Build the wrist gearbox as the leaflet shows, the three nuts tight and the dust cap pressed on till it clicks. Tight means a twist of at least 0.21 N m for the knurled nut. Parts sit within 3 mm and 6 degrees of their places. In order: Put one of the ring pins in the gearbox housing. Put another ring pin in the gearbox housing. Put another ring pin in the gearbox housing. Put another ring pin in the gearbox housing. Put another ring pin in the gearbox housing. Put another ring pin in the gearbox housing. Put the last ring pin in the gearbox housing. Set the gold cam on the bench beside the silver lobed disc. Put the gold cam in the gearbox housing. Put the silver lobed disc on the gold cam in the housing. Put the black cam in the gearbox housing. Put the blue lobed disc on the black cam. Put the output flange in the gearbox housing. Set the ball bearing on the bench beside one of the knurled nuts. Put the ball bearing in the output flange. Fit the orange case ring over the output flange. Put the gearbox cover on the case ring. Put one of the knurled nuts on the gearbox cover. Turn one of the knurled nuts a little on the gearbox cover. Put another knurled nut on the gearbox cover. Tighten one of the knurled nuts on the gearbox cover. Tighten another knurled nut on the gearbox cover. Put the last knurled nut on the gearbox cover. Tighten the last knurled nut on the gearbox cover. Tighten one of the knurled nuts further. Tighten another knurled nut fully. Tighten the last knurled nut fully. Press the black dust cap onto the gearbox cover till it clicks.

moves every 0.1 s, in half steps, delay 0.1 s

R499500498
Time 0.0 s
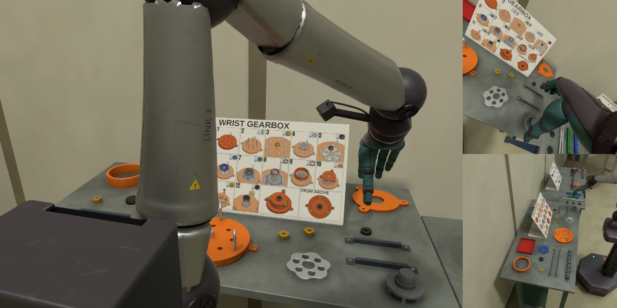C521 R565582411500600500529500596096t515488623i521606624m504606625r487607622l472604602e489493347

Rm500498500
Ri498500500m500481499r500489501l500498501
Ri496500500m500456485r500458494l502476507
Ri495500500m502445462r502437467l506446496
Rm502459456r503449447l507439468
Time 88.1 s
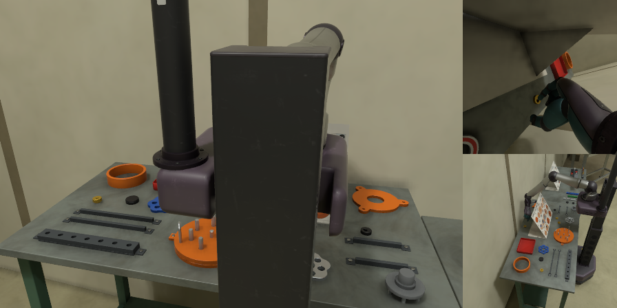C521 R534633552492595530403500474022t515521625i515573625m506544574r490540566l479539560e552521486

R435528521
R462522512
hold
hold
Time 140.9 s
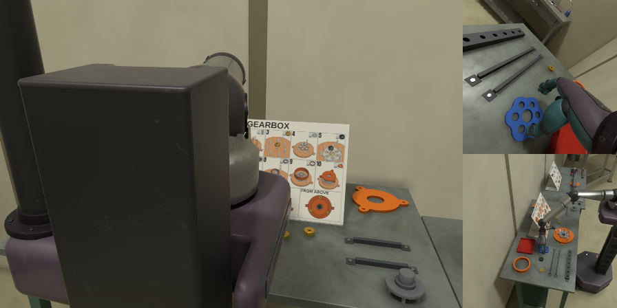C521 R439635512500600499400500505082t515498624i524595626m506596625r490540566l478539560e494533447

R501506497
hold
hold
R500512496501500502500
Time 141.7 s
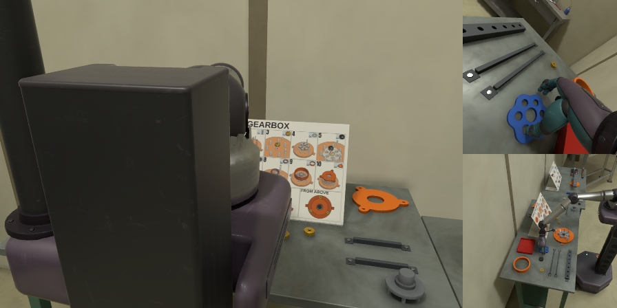C521 R438641512499600500400499506082t515498624i524595626m506596625r490540566l478539560e493538447

R501520497
hold
hold
R503504497
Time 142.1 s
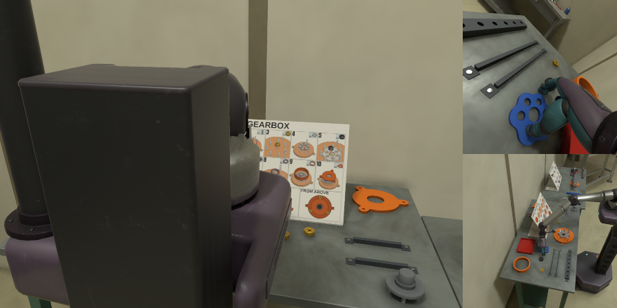C521 R438644512499600500400499506082t515498624i524595626m506595625r490540566l478539560e492542446

Rt500505500i500496500m500495500
hold
R503504497t500506500
Rt500501500i500496499m500494500
Ri500496500
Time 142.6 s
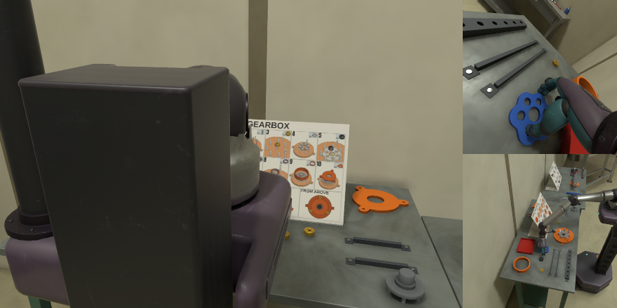C521 R438644512499600500400499506076t515499624i524590625m507592625r490540566l478539560e492542446

Ri500496500
Ri500494500m500495500
Ri500495500m500495501
Ri500495500m500495501
Ri500499500m500495500
Rm500495500
hold
Rt499504500i500499500m500500501
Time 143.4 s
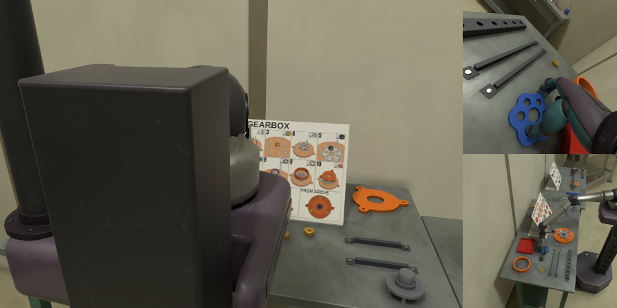C521 R438644512499600500400499506072t516498624i524586625m507585625r490540566l478539560e492542446

Rt500516501i499493500m500495500r500500499l501500499
Rt501527500i499487500m499489499r500500497l501500497
Rt501535498i499483499m499484497
Rr500500497l501500497
Ri498483498m500485497r500500497l501501497
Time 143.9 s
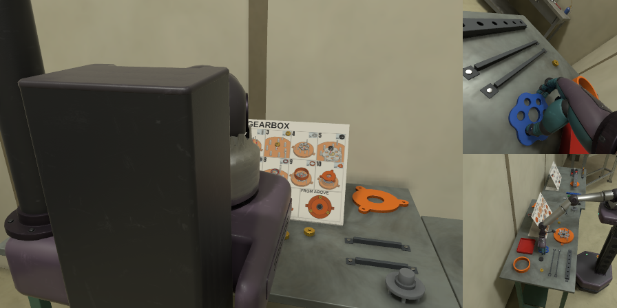C521 R438644512499600500400499506068t516501624i524585626m506584625r490540563l479539557e492542446

hold
Rr500500497l500500498
Rr500501497l500500498
hold
hold
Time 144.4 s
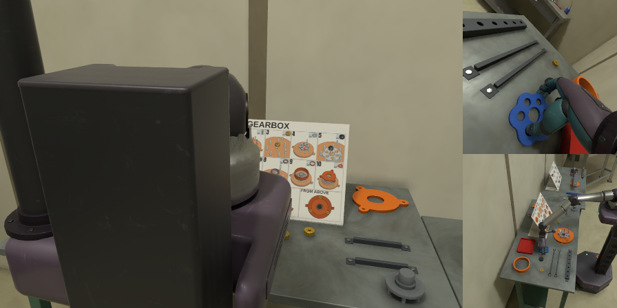C521 R438644512499600500400499506068t515501624i524585625m506584625r490540559l479539554e492542446

R504482494502502499500r500501498l500501498
R507458491
R520426476500504500500
R534402457501506502500r499501499l500501499
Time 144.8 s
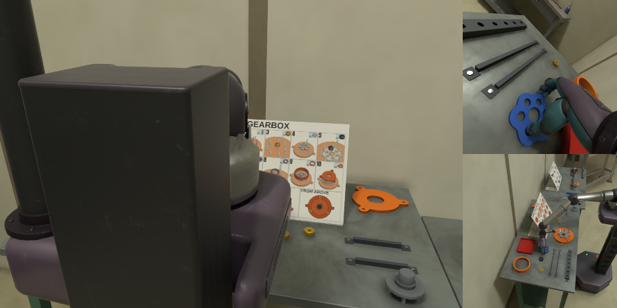C521 R439641511500600500400499507068t515501624i524585625m506584625r490541557l479540551e496535447

R555404430500508500500
R568420411500510500500
R579444396499512498500
R583464390500512500500
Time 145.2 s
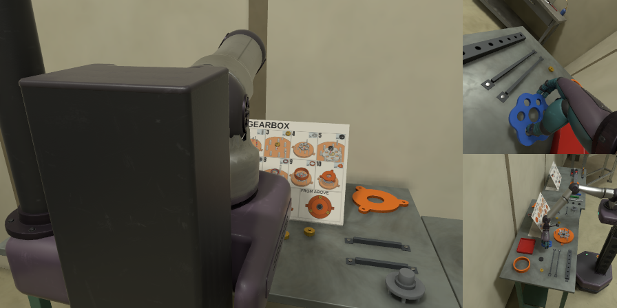C521 R446628503499600501401499511068t515501624i524585625m506584625r490542556l478541551e507519445

R584480387500512500500
R586490386500510500500
R585496385497510499500e588462447
R586498386497510499500e586470443
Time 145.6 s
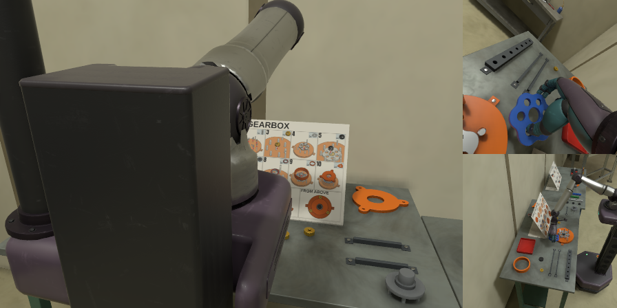C521 R459624485499600501402499518068t515501624i524585625m506584625r490542556l478541551e525507437

R584502387497510499500e587478438
R580506393500510500500e584492437
R565516413
R545522439
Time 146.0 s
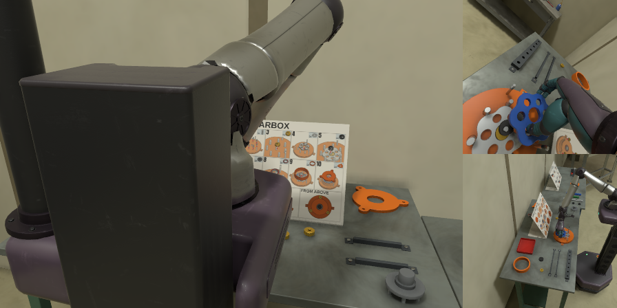C521 R473625467499600501403499524068t515501624i524585625m506584625r490542556l478541551e540503426

R524518466
hold
R502500495499500498500
hold
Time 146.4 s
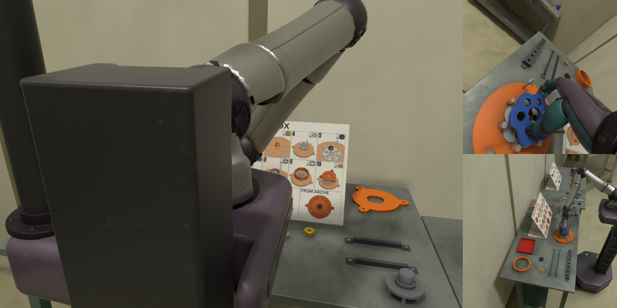C521 R479628459499600501403499525068t515501624i524585625m506584625r490542556l478541551e547505422

hold
R501498497
R499500498500502500500
R499504498
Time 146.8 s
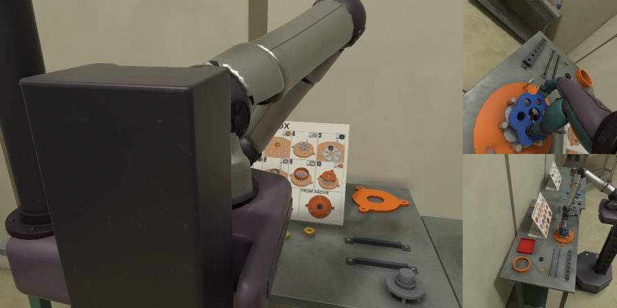C521 R479628459500600501403499525068t515501624i524585625m506584625r490542556l478541551e546505422

R497508499
R499510498
R499510498
R501510497
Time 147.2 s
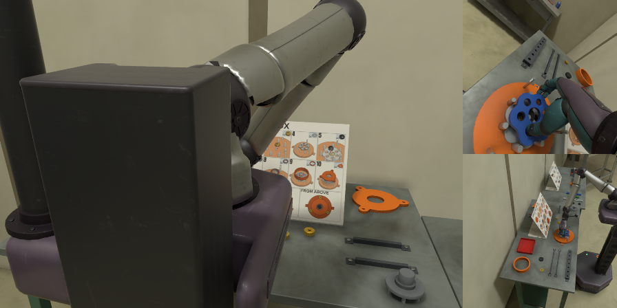C521 R479630459499600501404499526068t515501624i524585625m506584625r490542556l478541551e547507422

R501508497
R501510497
R499510498
R499510498
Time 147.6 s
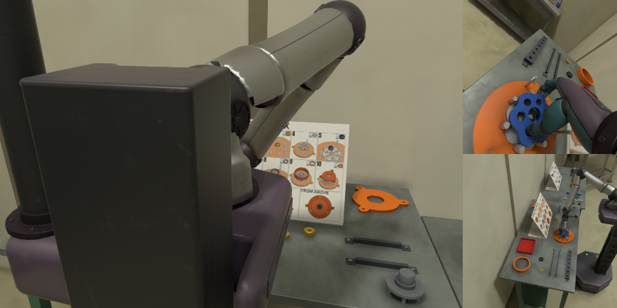C521 R479632459499600501404499526068t515501624i524585625m506584625r490542556l478541551e547509423

R499508498
R501508497
R501510497
R501510497
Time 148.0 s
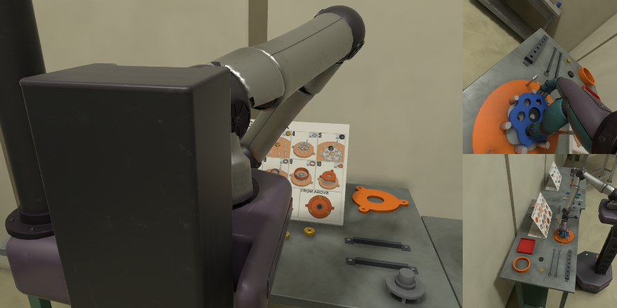C521 R479634459499600501403499526068t515501624i524585625m506584625r490542556l478541551e547511423

hold
hold
hold
R501502497t501517500i499491500m500492499
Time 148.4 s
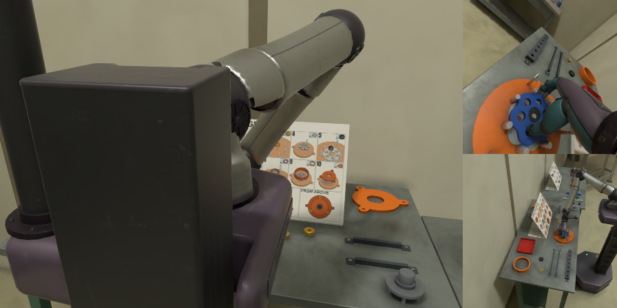C521 R479636459499600501403499526068t515501624i524585625m506584625r490542556l478541551e547512424

Rt500499500i500499500m500499500
Rt500498500i500502500m500502500
Rt500496500i500504500m500504500
R501500497t500495500i500510500m500511500r500499502l500499501
Rt500495500i500510500m500510500r501497503l501497503
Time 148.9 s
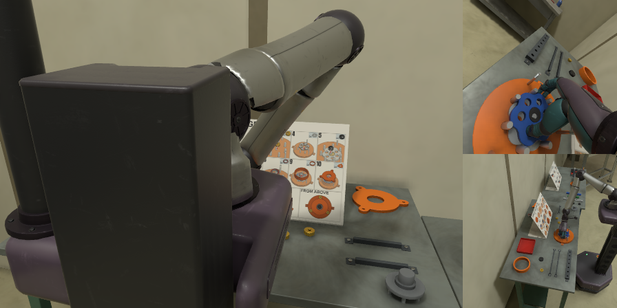C521 R479636459499600501404499526077t515498625i524590626m506589625r490542557l478541551e547513424

Rt501495500i500506500m500506500r500499506l501498505
Rt501495499i500501500r500499504
R503484497t501495499r500500503
R505456496i500499500r500500502l500501503
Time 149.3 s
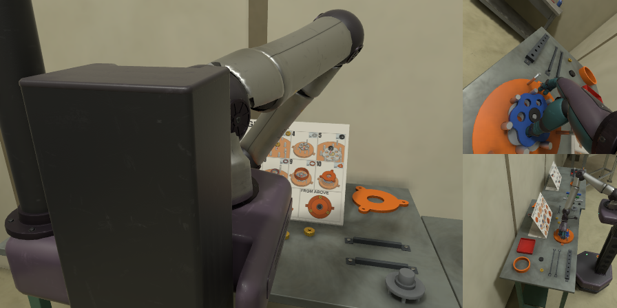C521 R479636459500600501403499526084t515496625i524596625m506596625r490540562l479539556e547513424

R525432487t501508500i500489500m500488501r500500504l500500504
R558422473t500510500i500488500
R590430457t500511500i500489500m501488500
R615446448t500508500i500489500m501489500
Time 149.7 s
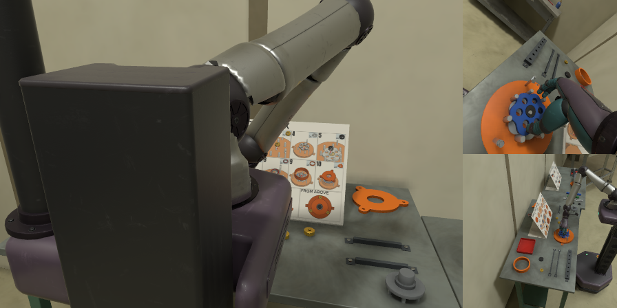C521 R486625456500600501404499526064t515505625i524584626m506584626r490540566l478539560e551501416

R627462441t500509500i500495500m500494500e552454403
R633474440t500509500i500495500m500495500e546464406
R632482438t500508500i500497500e543472407
R632488438t500500499i500495499m500496499e539482409
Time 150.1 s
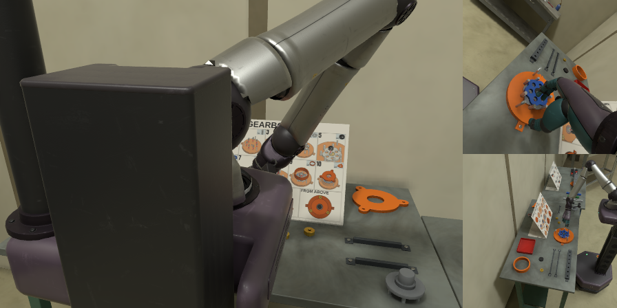C521 R508619446499600501404499526046t515515625i524577626m506576626r490540566l478539560e560495399

R634492438t501510498i499492499m500492498r500501498l501500498e534488413
R634494438497498499500t500503499i500498499m500498499r500501500l501500500e529492420
R632496438t500512498i500497499m500497499r500500498l500500498
R633498440t499498501i500504501m500504501r500500501l500500501
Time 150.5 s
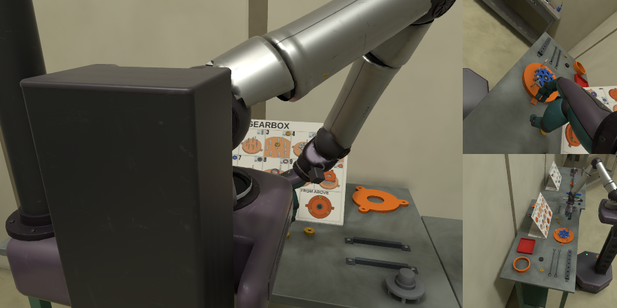C521 R530618436499600501403499526035t515522623i524572624m506572624r490541565l479539559e565493385

R634500438m500504501
R634502438
R632502438r500500501
R632504438
